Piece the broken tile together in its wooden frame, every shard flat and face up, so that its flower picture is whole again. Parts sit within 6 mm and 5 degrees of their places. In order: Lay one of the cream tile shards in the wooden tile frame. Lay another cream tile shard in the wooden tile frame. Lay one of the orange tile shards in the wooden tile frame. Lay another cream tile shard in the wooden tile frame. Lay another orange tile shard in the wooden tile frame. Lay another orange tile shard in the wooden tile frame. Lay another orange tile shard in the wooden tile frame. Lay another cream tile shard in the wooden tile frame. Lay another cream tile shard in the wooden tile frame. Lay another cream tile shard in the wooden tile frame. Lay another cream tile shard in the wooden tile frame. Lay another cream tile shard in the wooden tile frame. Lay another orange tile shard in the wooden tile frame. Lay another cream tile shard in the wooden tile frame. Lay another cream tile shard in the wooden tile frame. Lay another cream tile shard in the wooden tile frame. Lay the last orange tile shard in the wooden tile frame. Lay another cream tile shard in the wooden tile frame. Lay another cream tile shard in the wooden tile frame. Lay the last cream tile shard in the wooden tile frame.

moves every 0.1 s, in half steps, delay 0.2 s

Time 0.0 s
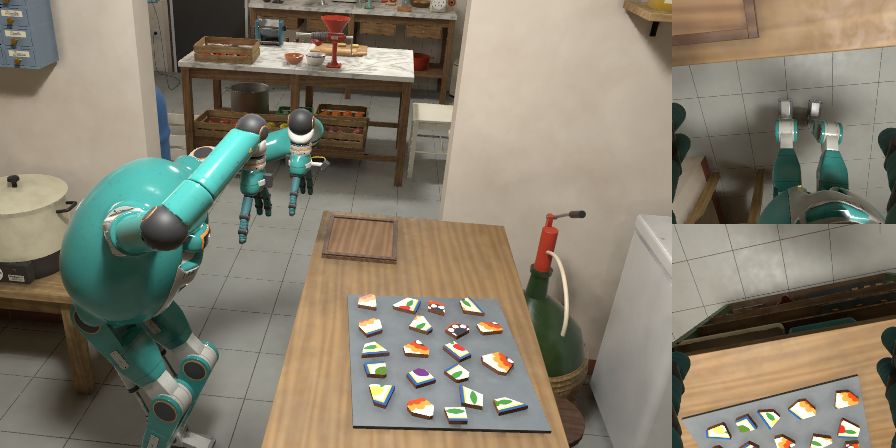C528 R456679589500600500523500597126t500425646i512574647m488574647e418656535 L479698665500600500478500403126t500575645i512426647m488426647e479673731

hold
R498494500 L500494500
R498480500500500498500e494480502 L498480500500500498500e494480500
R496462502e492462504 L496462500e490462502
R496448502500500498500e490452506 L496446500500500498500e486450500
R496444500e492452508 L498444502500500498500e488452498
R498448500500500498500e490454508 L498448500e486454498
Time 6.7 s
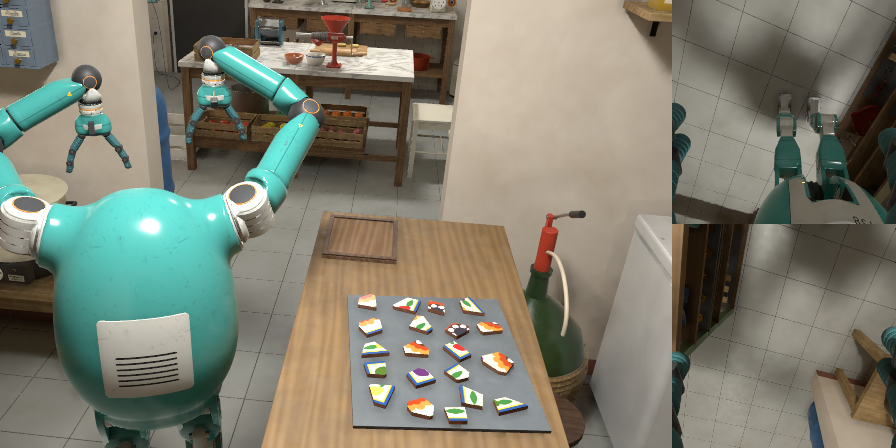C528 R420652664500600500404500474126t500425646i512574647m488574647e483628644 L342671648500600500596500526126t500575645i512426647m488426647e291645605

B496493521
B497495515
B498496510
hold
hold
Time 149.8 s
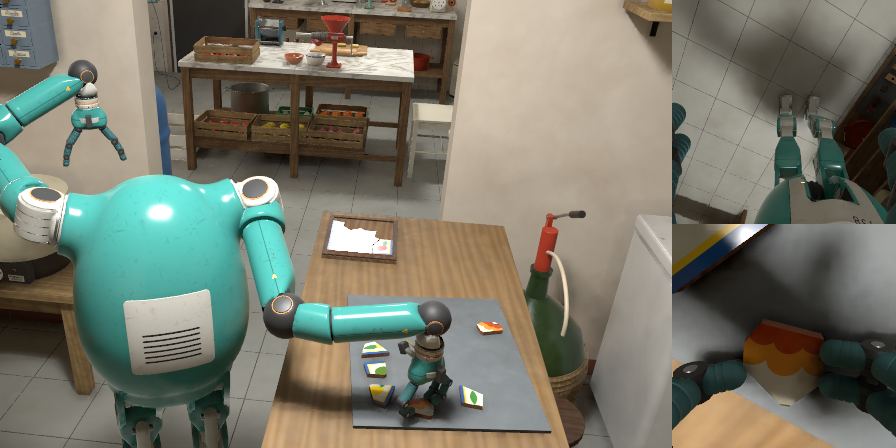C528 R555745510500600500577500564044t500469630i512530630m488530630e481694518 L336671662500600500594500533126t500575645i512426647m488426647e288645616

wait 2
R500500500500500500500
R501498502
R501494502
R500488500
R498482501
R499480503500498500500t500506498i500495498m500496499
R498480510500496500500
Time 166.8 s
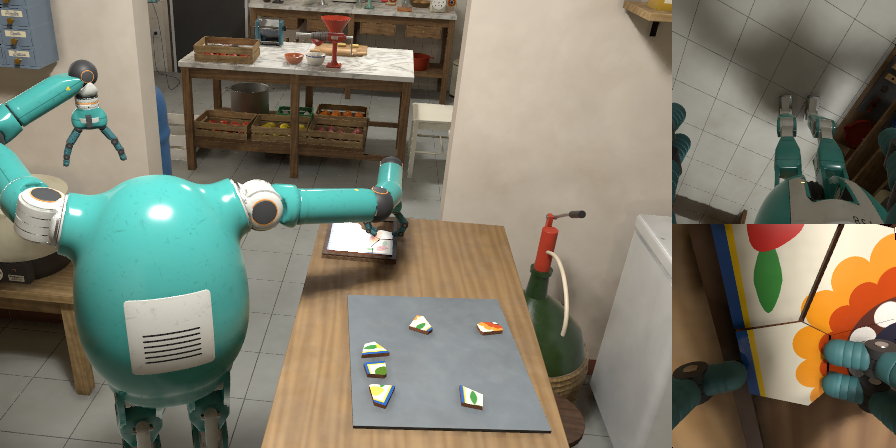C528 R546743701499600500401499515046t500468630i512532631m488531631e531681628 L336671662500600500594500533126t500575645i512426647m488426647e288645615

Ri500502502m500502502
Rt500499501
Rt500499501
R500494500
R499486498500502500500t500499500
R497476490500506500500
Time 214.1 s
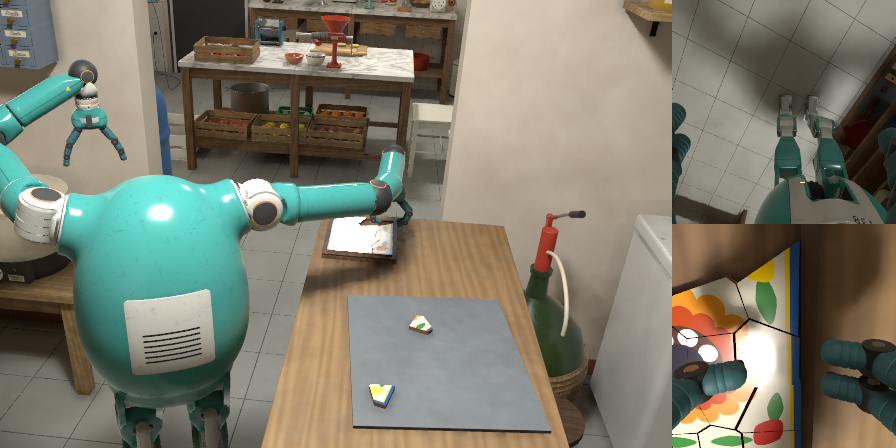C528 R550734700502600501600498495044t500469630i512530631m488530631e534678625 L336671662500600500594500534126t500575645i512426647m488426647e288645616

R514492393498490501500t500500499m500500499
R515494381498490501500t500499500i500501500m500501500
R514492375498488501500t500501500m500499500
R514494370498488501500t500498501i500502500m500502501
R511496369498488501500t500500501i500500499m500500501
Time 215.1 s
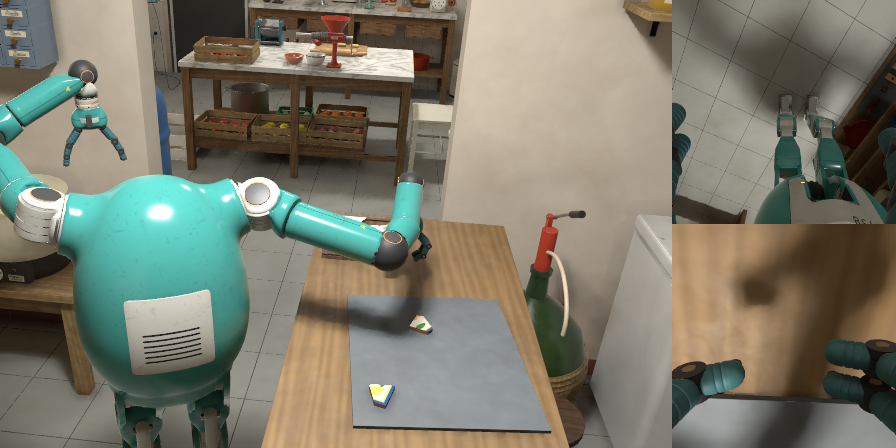C528 R556730636502600501599498516049t500466631i512533632m488533632e533684561 L336671662500600500594500534126t500575645i512426647m488426647e288646616

R513506369499488503500e441514411
R513510373498488501500e437518422
R510514381498488501500e440506432
R509516400498490501500e448514450
R508520425498494501500e459530471
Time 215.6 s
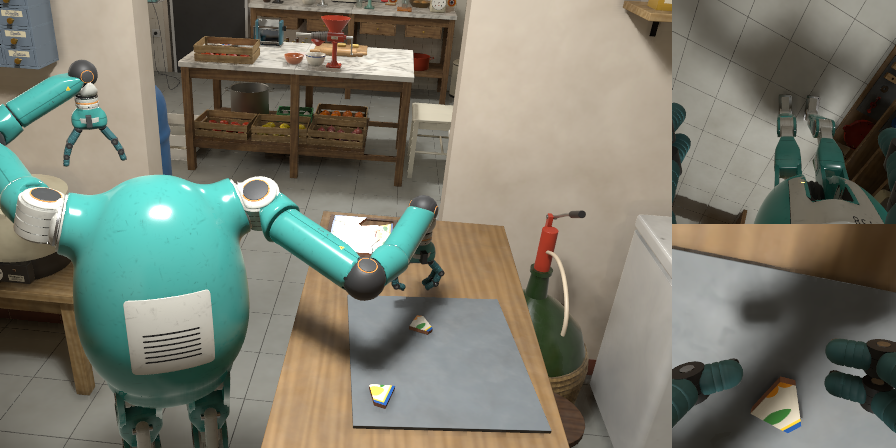C528 R560732603501600501596499526050t500466631i512533632m488533632e520686541 L336671662500600500594500534126t500575645i512426647m488426647e288646616

R505526451498496501500e472528485
R503530474
R502524490
hold
hold
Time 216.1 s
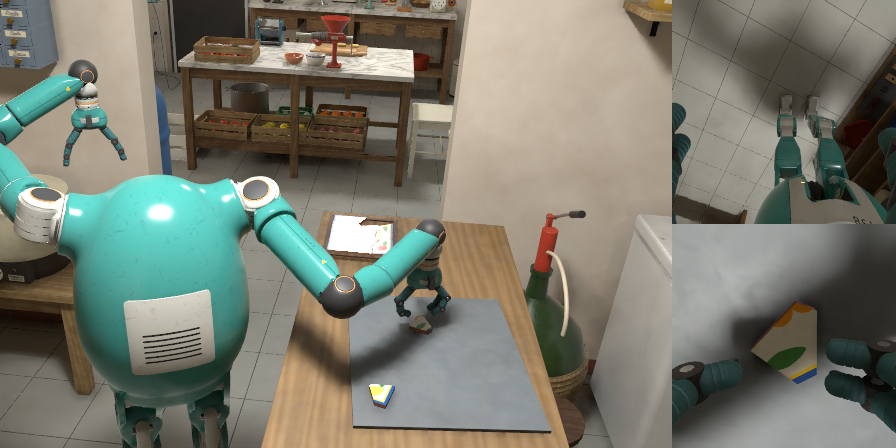C528 R562738585500600500595500532050t500466631i512533632m488533632e509691532 L336671662500600500594500534126t500575645i512426647m488426647e288646616

R500502500
R498516501
R498532501500498500500
R500530500
R500522500t500505498i500496498m500496498
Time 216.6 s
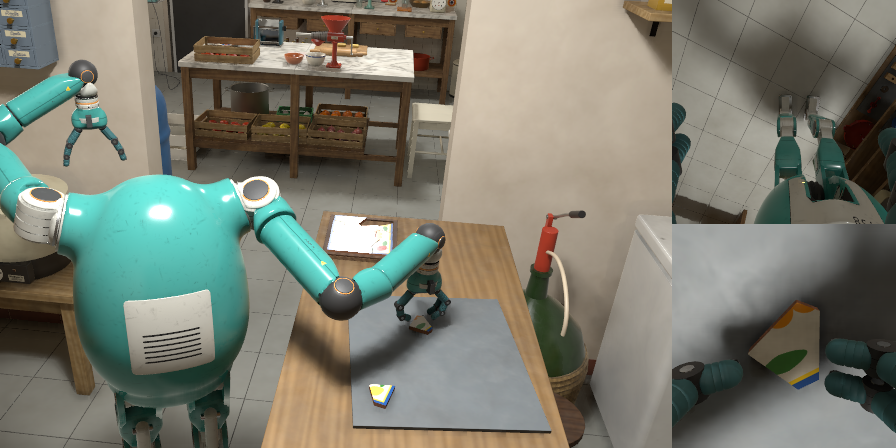C528 R561741585500600500595500532050t500466631i512533632m488533632e509693532 L336671662500600500594500534126t500575645i512426647m488426647e288646616

Ri500495498m500495498
Rt500501499i500499499m500499499
Rt500502499i500498500m500498500
Rt500502500
Rt500503499i500498499m500497499
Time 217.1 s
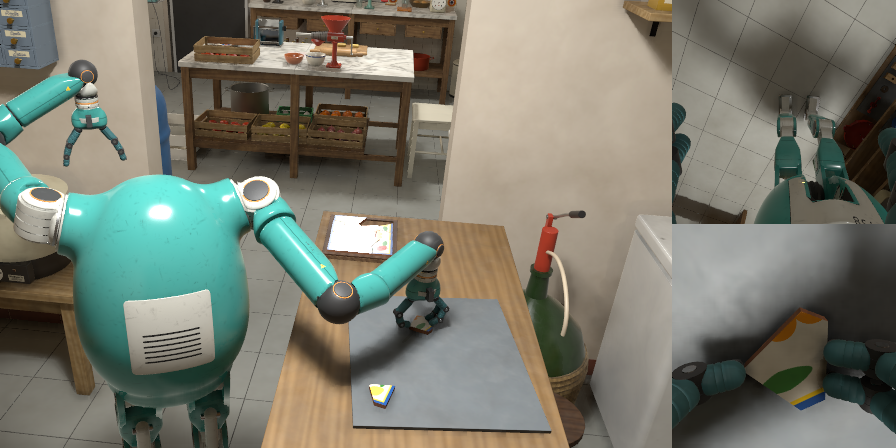C528 R562745585500600500594500533047t500467630i512531631m488532631e508694533 L336671662500600500594500533126t500575645i512426647m488426647e288646616

R500500500
hold
R499498498
Ri500498500
R500498500
R501496502t500504498
Rt500505498i500497499m500497499
R502494499i500496499m500496499
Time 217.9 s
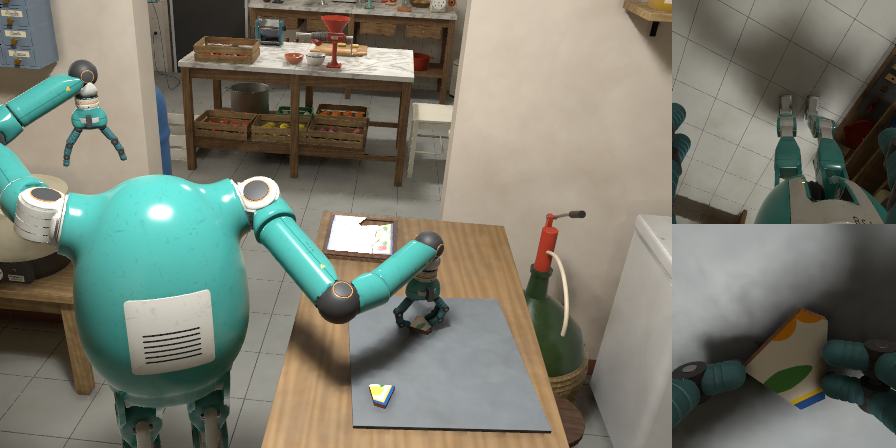C528 R561745584500600500594500533046t500468630i512531630m488531630e508694533 L336671662500600500594500534126t500575645i512426647m488426647e288646616

R502490499t500506498
R500482500t500508498i500493499m500493499
R497476504500498500500i500493498
R495476513500494500500t500509497i500492498m500492498
R496478524500490500500
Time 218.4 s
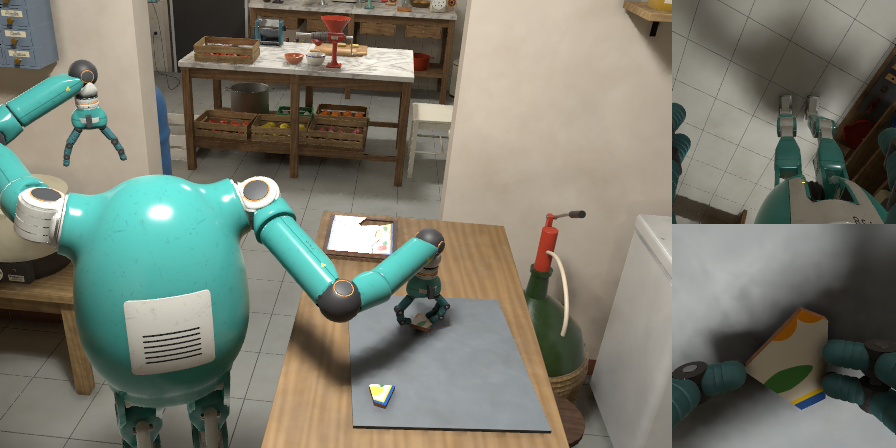C528 R562741584500600500594500533046t500468630i512531631m488531631e509692532 L336671662500600500594500534126t500575645i512426647m488426647e288646616

R494480537500484500500
R493480548500478500500
R491484558500474500500
R490486565500470500500
R486488571500466500500
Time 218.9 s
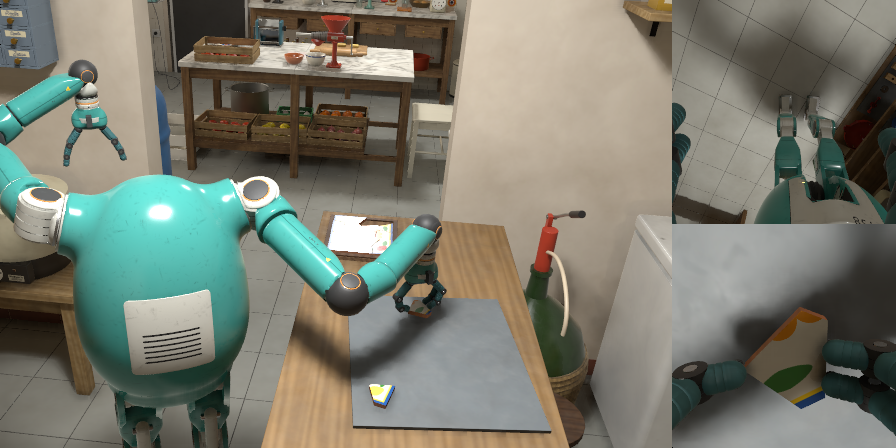C528 R560736594500600500589500546046t500468630i512531631m488531631e515690537 L336671662500600500594500534126t500575645i512426647m488426647e288646616

R484490575500464500500
R484492581500462500500
R485494588500462500500
R483496593500458500500
R480496599503454501500
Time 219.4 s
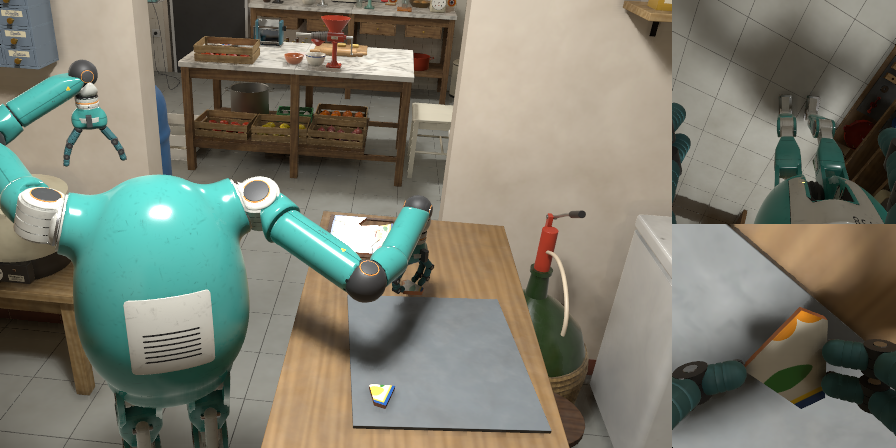C528 R556733615500600500568500573046t500468630i512531631m488531631e526688550 L336671662500600500594500534126t500575645i512426647m488426647e288646616

R480496604503454501500
R479496606500452500500
R480496613500448500500
R480498617502446499500
R481500619502444499500
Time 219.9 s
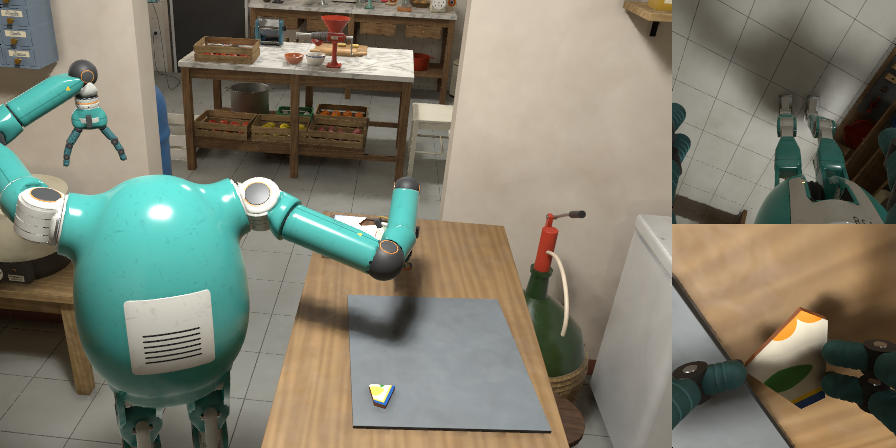C528 R551732640500600500535500594046t500468630i512531631m488531631e535686568 L336671662500600500594500533126t500575645i512426647m488426647e288646616

R480500622500444500500
R477500621500444500500
R477500621502444499500
R476504619502444499500
R477506612502448499500
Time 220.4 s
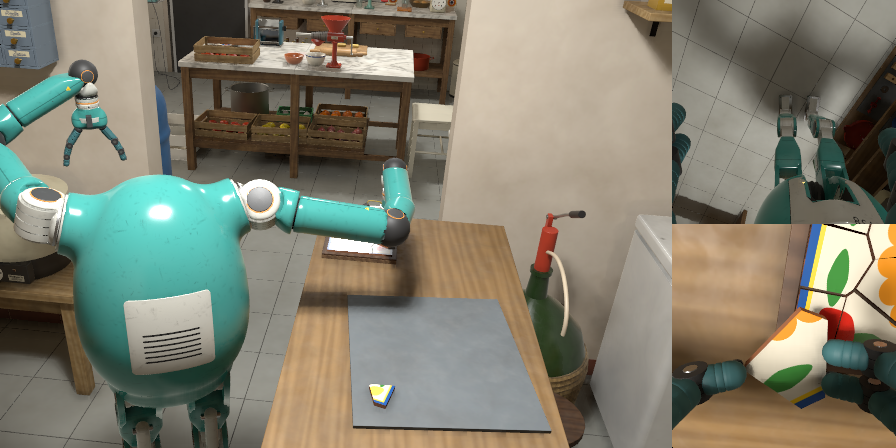C528 R545732676500600499477501597046t500468630i512531631m488531631e539679605 L336671662500600500594500533126t500575645i512426647m488426647e288646616

R480506599503454501500
R482506589503458501500
R484508581502462499500
R485508579502464499500
R486512576500466500500
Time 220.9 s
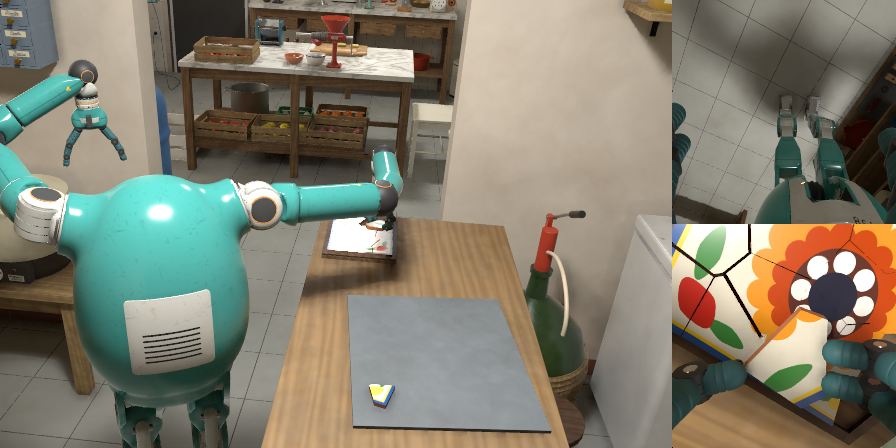C528 R539734703500600500437500578046t500468630i512531631m488531631e531676631 L336671662500600500594500533126t500575645i512426647m488426647e288646616

R485514574502468499500
R486518563502472499500
R491522540502482499500
R495520518502492499500
R500510504
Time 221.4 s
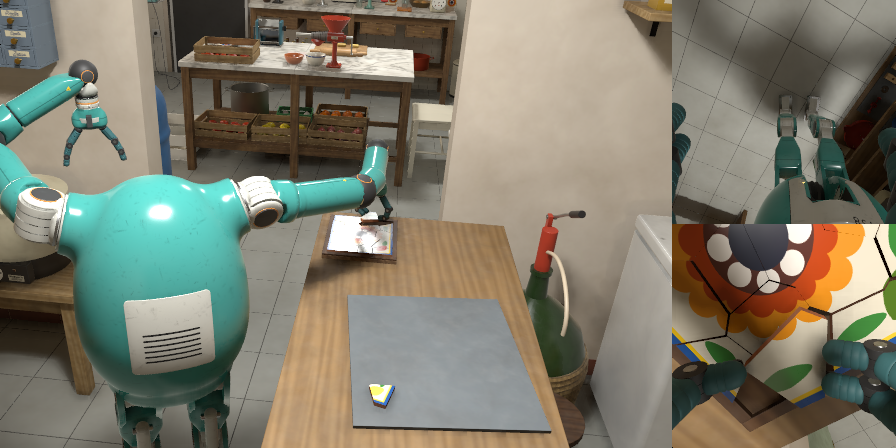C528 R536737721500600500418500558046t500468630i512531631m488531631e520681648 L336671662500600500594500533126t500575645i512426647m488426647e288646616

hold
hold
hold
R501502502501498502500
R503504501504498503500
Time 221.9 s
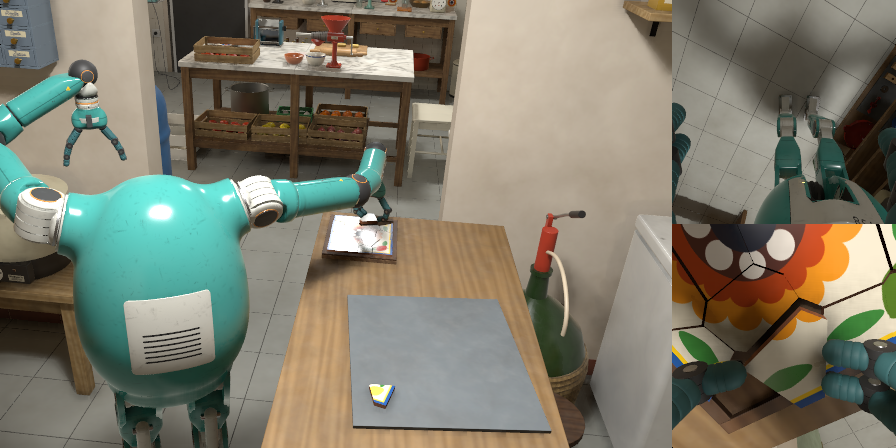C528 R536740723501600500416500555046t500468630i512531631m488531631e517682650 L336671662500600500594500533126t500575645i512426647m488426647e288646616

R502506499
R501506497
R498506496
R496506496
R496506496
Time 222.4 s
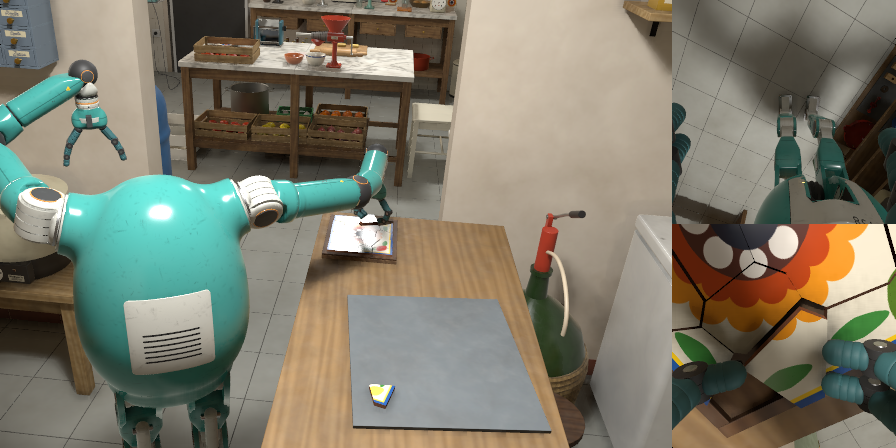C528 R536742723499600502416498554046t500468630i512531631m488531631e518683649 L336671662500600500594500534126t500575645i512426647m488426647e288646616

R498506496
R500508500
hold
R498504501t500508498i500493498m500493498
Rt500506498i500494498m500494498
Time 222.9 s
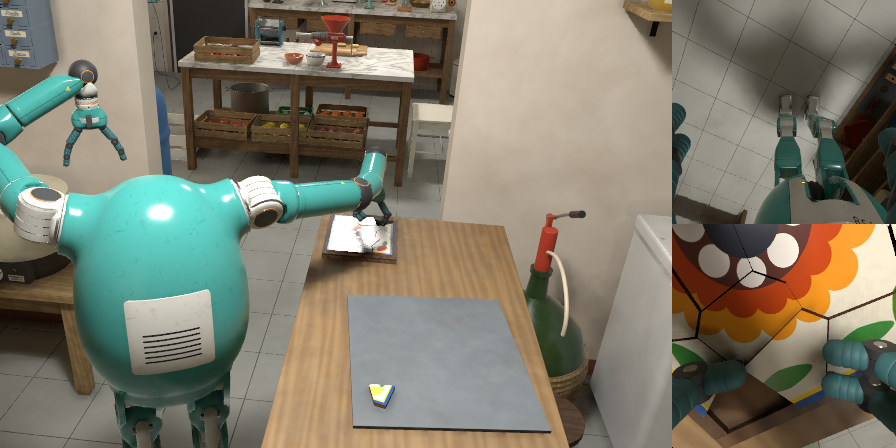C528 R535743722499600502416498554046t500468630i512531631m488531631e518684649 L336671662500600500594500534126t500575645i512426647m488426647e288646616

R500500500t500503499i500497499m500497499
R500498500t500500501i500501500m500501500
R500496500t500499501i500502500m500502500
Rt500499502i500502501m500502501
Rt500499500i500503502m500503502
Rt500498501m500502502
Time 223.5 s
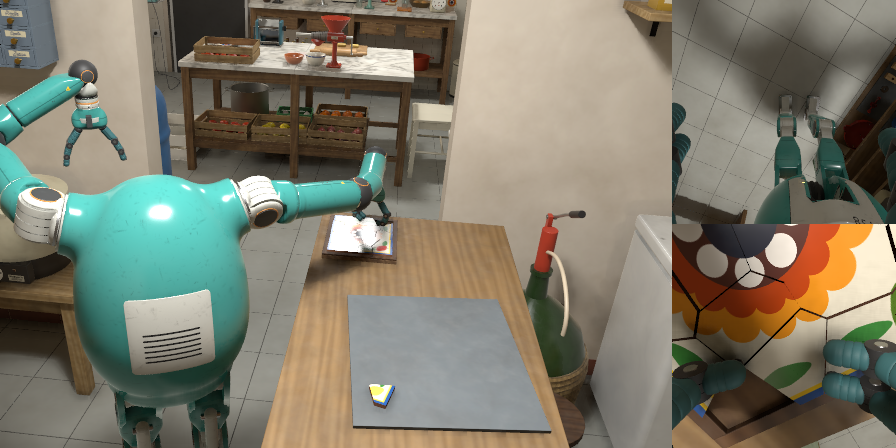C528 R535743722499600502416498554048t500467631i512532631m488532631e519684648 L336671662500600500594500534126t500575645i512426647m488426647e288646616

hold
R500496500
R500490500
R501484497500502500500
R500478491501504502500
R502476472503512505500
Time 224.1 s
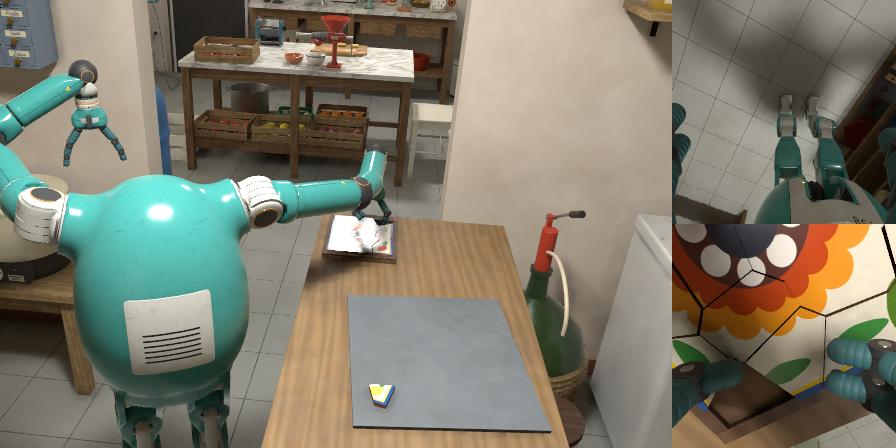C528 R535741722499600502416498554051t500466632i512534633m488534633e519683648 L336671662500600500594500534126t500575645i512426647m488426647e288646616

R504478449504520507500
R504482431503526505500
R500486424501530506500
R500488420501532506500e541500415
R502488414501536506500e535512409
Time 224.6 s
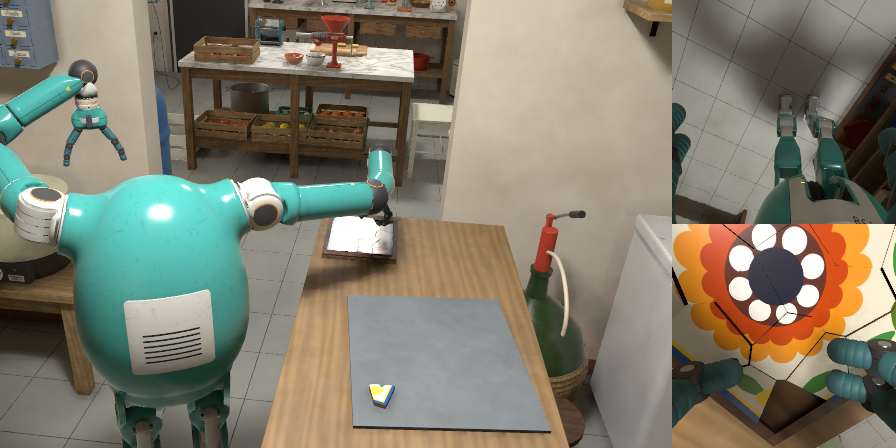C528 R536735708496600505429493570052t500466632i512534633m488534633e531678631 L336671662500600500594500533126t500575645i512426647m488426647e288646616

R505488402498540505500e532514397
R505486388498544505500
R506488377498550505500
R506490368497554504500
R505490366497554504500
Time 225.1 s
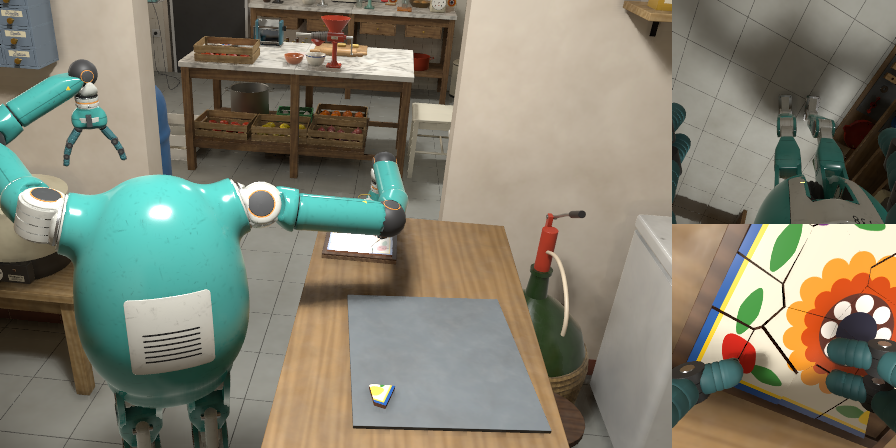C528 R536732680494599508462490592052t500466632i512534633m488534633e539683601 L336671662500600500594500534126t500575645i512426647m488426647e288646616

R505492366497554504500
R507494365497556504500
R505496366497556504500
R504496364495556503500
R502496365495554503500
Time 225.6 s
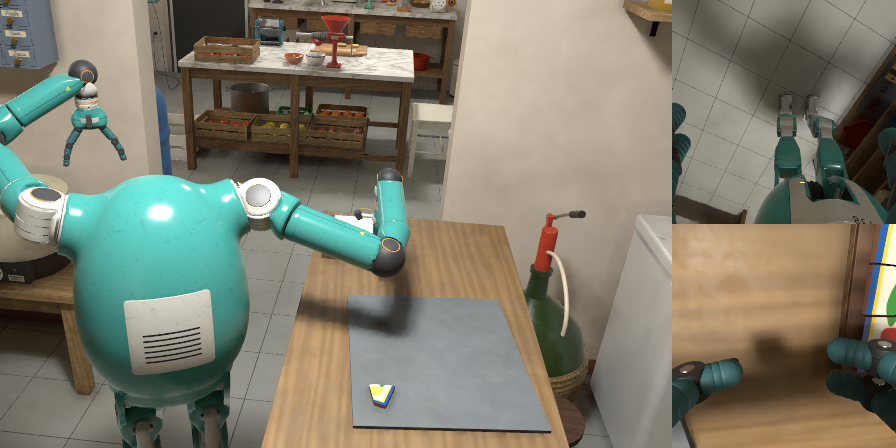C528 R538729643496599510513490599052t500466632i512534633m488534633e533690565 L336671662500600500594500534126t500575645i512426647m488426647e288646616

R503498367496554502500i500499500m500499500
R503500367496554502500
R505498366496554502500
R505498366496554502500
R503500367495556503500
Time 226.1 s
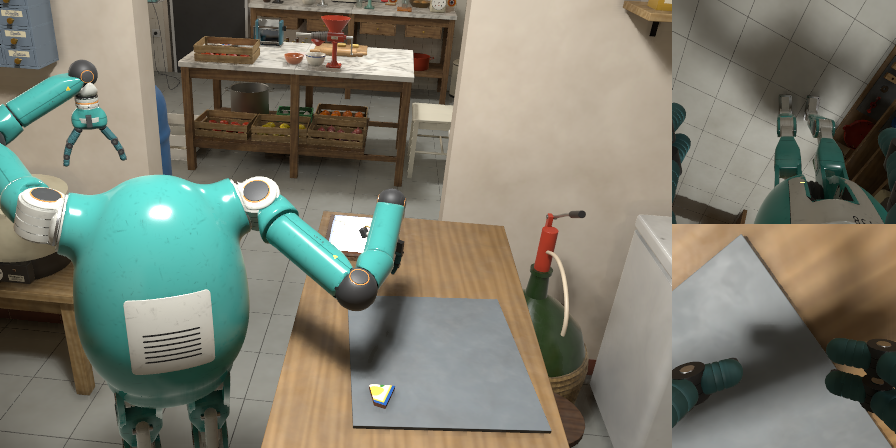C528 R539728606500600509561493579051t500465632i512534633m488534633e512690534 L336671662500600500594500534126t500575645i512426647m488426647e288646616

R504502369495556503500e407496439
R504502369494554501500e407506452
R504502369496554500500e412514466
R503504367496554502500e421514476
R503506367495554503500e431514483
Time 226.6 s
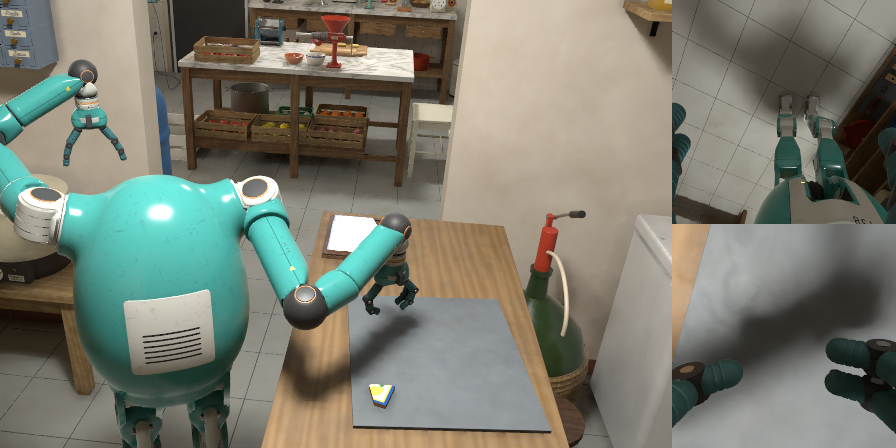C528 R541728569502600504592496538051t500465632i512533633m488533633e486690518 L336671662500600500594500534126t500575645i512426647m488426647e288646616

R502510369495554503500e444510490
R503512371496554502500e454508494
R502514383496548502500e467504496
R502518405496538502500e481502498
R504520431496528502500e489502501
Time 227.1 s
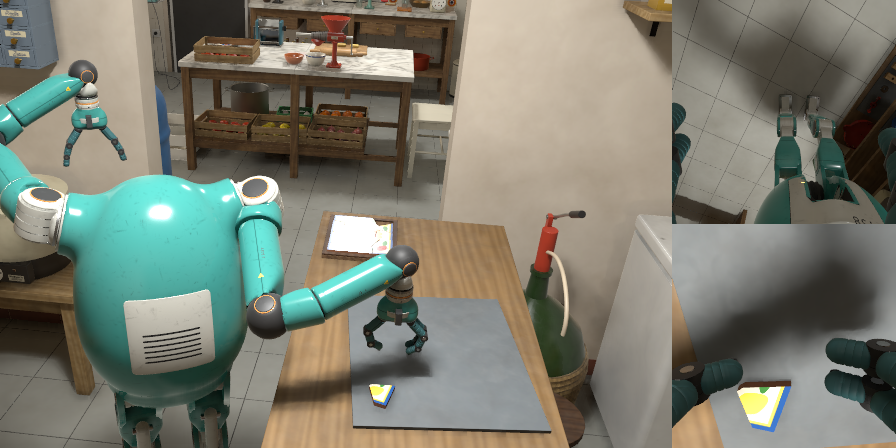C528 R541731534501600501599499489051t500465632i512533633m488533633e471693515 L336671662500600500594500533126t500575645i512426647m488426647e288646616

R504524462498516501500
R503520483
hold
hold
hold
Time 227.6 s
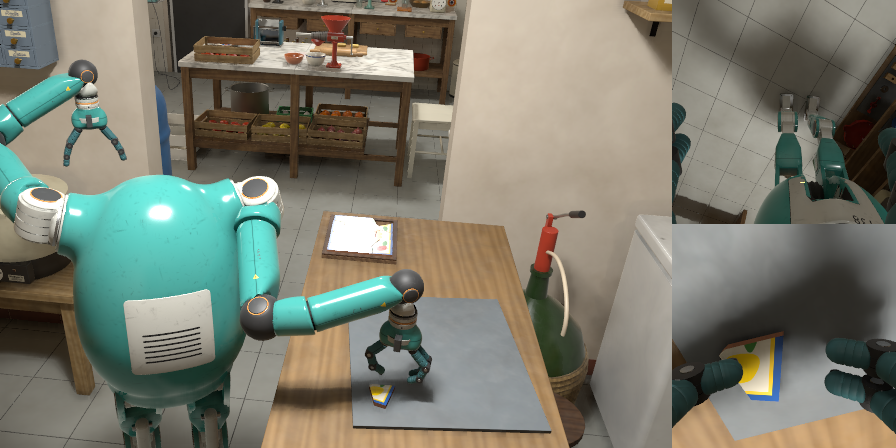C528 R542736524500600500597500475051t500465632i512533633m488533633e469694516 L336671662500600500594500533126t500575645i512426647m488426647e288646616

B503499496
B514495483
B529490465
B538487454
B538487455
